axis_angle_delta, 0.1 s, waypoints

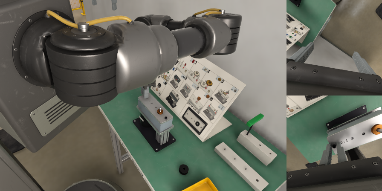R 422 -139 997, 1 0 -100, -57 -82 0, 16. L 583 188 1256, 0 0 -100, 0 100 0, 110. Base. Camera -92 -473 1554, 61 41 -68, 55 -83 0

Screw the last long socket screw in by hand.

right position: 0.0 0.1 0.0; rotation: 0.00 0.00 1.00 23.3
left position: 0.0 0.0 0.0
base: 0.0 0.0 0.0
